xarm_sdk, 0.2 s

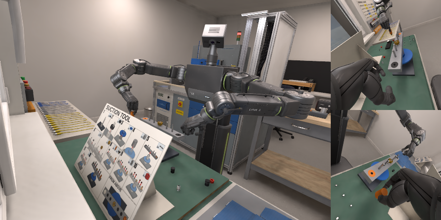R 504 -161 991, -2 -1 -100, -23 97 0, 7, tips 13 25 104, 13 52 105, 5 38 52, -8 36 47, -18 35 43. L 440 211 982, -21 -15 -96, -57 82 0, 17, tips 14 -19 90, 14 -60 92, 5 -37 62, -8 -34 55, -18 -33 50. Base. Camera 992 625 1273, -66 -70 -27, -74 66 8
right.set_servo_cartesian([504.0, -160.9, 991.4, -179.7, -1.2, -166.9])
right.set_gripper_position(78)
right.move_thumb(13.2, 24.8, 104.4)
right.move_index(13.3, 51.8, 105.1)
right.move_middle(5.1, 37.8, 52.4)
right.move_ring(-8.1, 35.5, 47.0)
right.move_little(-18.4, 35.1, 42.6)
left.set_servo_cartesian([440.5, 210.7, 981.8, -179.7, -15.3, -145.0])
left.set_gripper_position(177)
left.move_thumb(14.1, -19.0, 90.5)
left.move_index(13.9, -60.1, 91.6)
left.move_middle(5.4, -36.6, 61.9)
left.move_ring(-8.3, -33.9, 55.1)
left.move_little(-17.6, -33.0, 50.0)
base.move(0.0, 0.0, 0.0)

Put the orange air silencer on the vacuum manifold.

right.set_servo_cartesian([459.8, -138.9, 1016.6, -179.2, -1.8, -156.2])
right.set_gripper_position(0)
right.move_thumb(14.2, 36.5, 101.3)
right.move_index(14.9, 40.8, 101.4)
right.move_middle(5.1, 37.8, 52.3)
right.move_ring(-8.2, 35.7, 47.0)
right.move_little(-18.1, 35.1, 42.4)
left.set_servo_cartesian([440.2, 210.6, 982.0, -179.7, -15.3, -145.0])
left.set_gripper_position(182)
left.move_thumb(13.3, -18.5, 90.5)
left.move_middle(5.4, -36.7, 61.5)
left.move_ring(-8.4, -33.8, 55.0)
left.move_little(-17.8, -33.0, 49.7)
